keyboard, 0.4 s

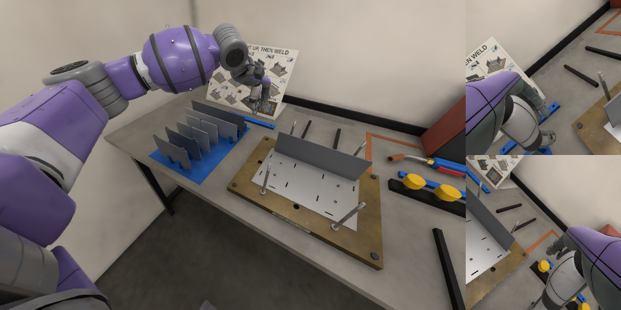R 415 181 119, 0 100 0, 24 0 97, 72, tips 15 -12 123, 16 105 124, 6 44 74, -10 40 66. L 86 270 486, 6 100 4, -67 7 -74, 22, tips 15 -28 124, 21 -65 125, 4 -65 125, -12 -66 121. Base. Camera 432, 0 71 70, 100 0 0

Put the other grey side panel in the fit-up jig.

R> x1 L> a76 f12 w53
